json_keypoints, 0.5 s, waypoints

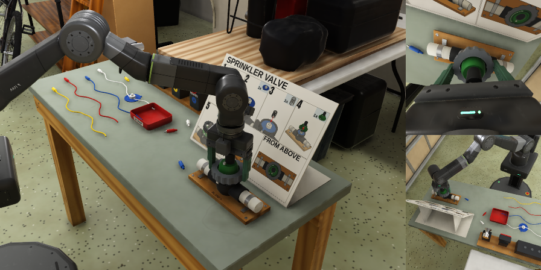R 689 -379 82, 0 0 -100, 54 -84 0, 89. Camera 245 -1141 770, 36 75 -55, 90 -43 0
{"arm": {"points": [689.3, -379.0, 202.4, 659.6, -333.2, 82.3, 718.7, -425.0, 82.4]}}

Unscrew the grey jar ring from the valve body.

{"arm": {"points": [688.8, -378.9, 205.1, 653.3, -344.0, 85.1, 724.0, -413.8, 85.0]}}
